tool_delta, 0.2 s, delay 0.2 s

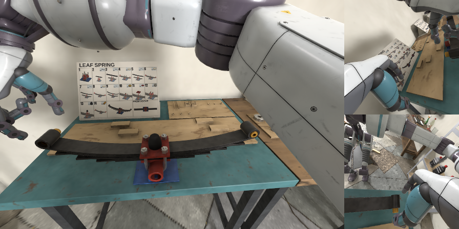R -339 188 283, 8 98 18, -40 20 -89, 46, tips 21 13 153, 21 103 154, 9 54 93. L -529 202 404, 19 97 18, -69 26 -68, 57, tips 21 -19 153, 30 -97 155, 6 -96 155. Base. Head -4 31. Camera 387, 0 52 86, 100 0 0

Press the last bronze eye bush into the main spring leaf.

R499497500496504518499t500500500i500500500m500501500 L500500500500500500499t500500500i500500500m500500500 B500500500
